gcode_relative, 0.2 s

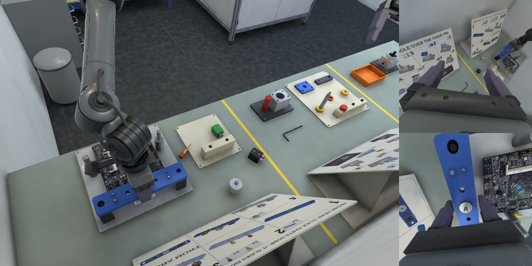R 310 -486 935, 0 1 -100, -98 17 0, 59. L 495 107 1239, 32 -68 -66, -84 -53 15, 94. Base. Camera 618 -595 1563, -45 43 -79, 62 78 7

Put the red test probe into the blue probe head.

T1 G91 G1 X0.1 Y-0.1 Z2.6 A0.0 B0.0 C0.0 S64.7
